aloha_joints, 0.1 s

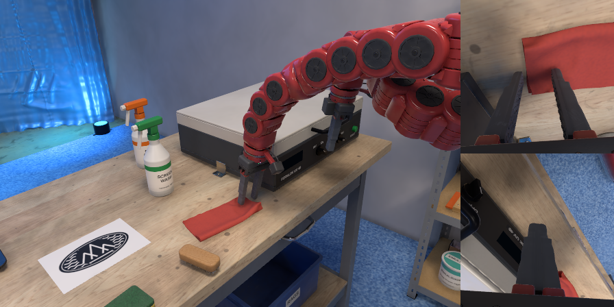R joints 13 10 -34 28 -77 -39 -86, 559 -170 136, 16 0 -99, -76 64 -12, 0. L joints -55 29 27 -7 -1 -16 -6, 678 36 23, 21 3 -98, 12 99 6, 35. Torso joints 835. Camera 121 629 553, 65 -62 -44, -71 -70 -5
[-0.958, 0.515, 0.469, -0.127, -0.018, -0.279, -0.099, 0.44, 0.229, 0.171, -0.601, 0.493, -1.337, -0.685, -1.507, 0.00, 0.835]

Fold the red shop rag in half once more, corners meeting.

[-0.936, 0.509, 0.453, -0.127, 0.003, -0.274, -0.100, 0.44, 0.228, 0.171, -0.601, 0.493, -1.337, -0.685, -1.508, 0.00, 0.835]
